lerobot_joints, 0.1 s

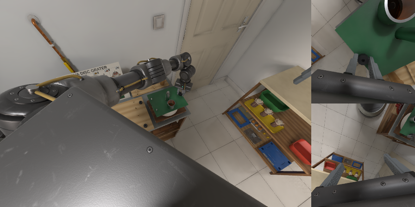R joints 131 25 -129 84 -75 38 141, 577 -291 536, 0 0 -100, 0 100 0, 110. L joints 63 1 -51 24 -75 -44 104, 626 138 132, 0 0 -100, -12 99 0, 29. Torso joints 915. Base. Head 32 59. Camera 108 36 815, 43 27 -86, 53 -85 0
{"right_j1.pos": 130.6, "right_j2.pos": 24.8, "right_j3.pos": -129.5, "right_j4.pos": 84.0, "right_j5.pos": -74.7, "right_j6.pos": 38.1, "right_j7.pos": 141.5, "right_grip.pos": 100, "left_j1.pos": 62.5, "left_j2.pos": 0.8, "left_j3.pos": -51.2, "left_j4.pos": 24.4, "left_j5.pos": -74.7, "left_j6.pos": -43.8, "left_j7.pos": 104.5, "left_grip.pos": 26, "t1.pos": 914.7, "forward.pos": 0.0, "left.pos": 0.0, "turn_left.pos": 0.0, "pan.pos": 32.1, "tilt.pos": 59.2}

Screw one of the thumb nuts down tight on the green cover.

{"right_j1.pos": 130.6, "right_j2.pos": 24.8, "right_j3.pos": -129.5, "right_j4.pos": 84.0, "right_j5.pos": -74.7, "right_j6.pos": 38.1, "right_j7.pos": 141.5, "right_grip.pos": 100, "left_j1.pos": 63.3, "left_j2.pos": 0.9, "left_j3.pos": -54.9, "left_j4.pos": 24.5, "left_j5.pos": -75.0, "left_j6.pos": -40.5, "left_j7.pos": 87.9, "left_grip.pos": 16, "t1.pos": 914.7, "forward.pos": 0.1, "left.pos": 0.1, "turn_left.pos": 0.0, "pan.pos": 32.0, "tilt.pos": 59.2}
